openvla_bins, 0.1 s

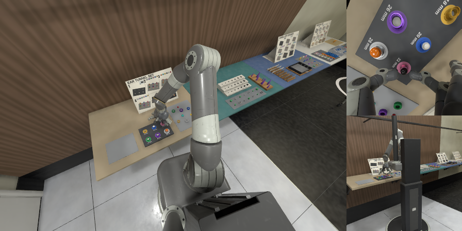R -90 57 978, -1 56 83, -88 -39 26, 23, tips 0 -25 157, 30 115 165, 0 22 160, -30 118 162. Base. Camera 871, 0 -57 -82

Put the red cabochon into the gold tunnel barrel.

128 126 125 128 128 128 40 128 128 128 128 128 128 128 128 128 128 129 127 128 128 128
